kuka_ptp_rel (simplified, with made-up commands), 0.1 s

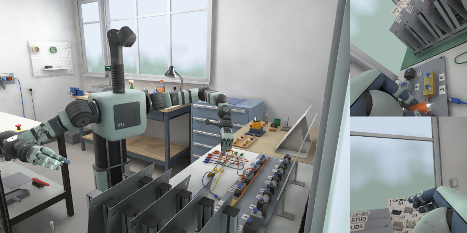R joints 144 123 60 120 35 -11 -52, 447 -390 322, 56 72 -41, 81 -37 45, 81, tips 13 -10 103, 18 89 104, 3 90 105, -11 90 102. L joints 109 72 72 105 44 -11 -85, 514 275 190, 4 -15 -99, -80 58 -12, 4, tips 12 -26 106, 13 -47 106, 5 -38 53, -9 -37 47. Torso joints 790. Base. Camera 1183 -559 632, -75 61 -25, 64 77 -1

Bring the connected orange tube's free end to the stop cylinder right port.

R: PTP_REL {A1 -0.01, A2 0.04, A3 -0.05, A4 0.02, A5 -0.04, A6 0.01, A7 -0.05}
L: PTP_REL {A1 -0.47, A2 -1.55, A3 0.79, A4 -3.55, A5 0.25, A6 0.01, A7 -4.39}
L: GRIP(0.0)
